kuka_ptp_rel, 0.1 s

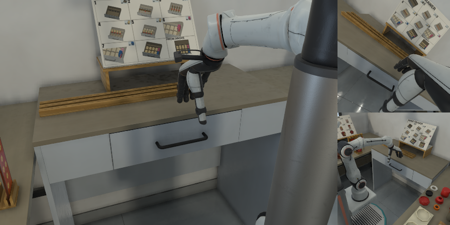R joints 3 -17 117 -10 49 -17, 539 3 197, 0 0 -100, 100 0 0, 136, tips 21 -15 175, 30 148 177, 6 149 178, -18 150 173, -40 147 146. Torso joints 280. Base. Camera -208 331 583, 85 -29 -44, -33 -94 -1

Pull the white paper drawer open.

PTP_REL {A1 -0.99, A2 -0.68, A3 0.88, A4 -3.29, A5 -1.04, A6 7.38}
SET_thumb({thumb_x 0.1, thumb_y 3.9, thumb_z 1.0})
SET_index({index_x 0.0, index_y -3.9, index_z 1.0})
SET_middle({middle_x 0.0, middle_y -4.0, middle_z 0.0})
SET_ring({ring_x 0.0, ring_y -3.9, ring_z 0.0})
SET_little({little_x 0.0, little_y -3.0, little_z 2.0})
